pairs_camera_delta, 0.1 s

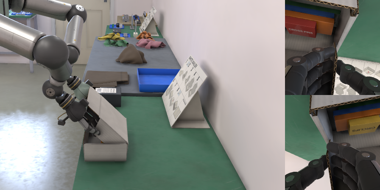R -176 137 1421, 68 69 26, 2 -38 93, 0, tips 0 -12 144, 23 0 145, 0 4 145, -23 5 146. L -185 57 1632, 67 67 32, -16 -30 94, 0, tips 0 10 144, 23 -4 146, 0 -5 146, -23 -6 145. Base. Camera 758, 4 -94 -35

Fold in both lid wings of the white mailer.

R: position x=+3 y=+2 z=-2 rotation rx=+0.1 ry=+0.3 rz=+0.8 thumb thumb_x=+0 thumb_y=+23 thumb_z=-13 index index_x=+0 index_y=-9 index_z=-5 middle middle_x=+0 middle_y=-9 middle_z=-5 ring ring_x=+0 ring_y=-18 ring_z=-8 | L: position x=+0 y=+5 z=+2 rotation rx=+0.1 ry=-0.4 rz=+1.1 thumb thumb_x=+0 thumb_y=-12 thumb_z=-6 index index_x=+0 index_y=+7 index_z=-4 middle middle_x=+0 middle_y=+6 middle_z=-3 ring ring_x=+0 ring_y=+5 ring_z=-2 | base forward=+0 left=+0 turn_left=+0.0
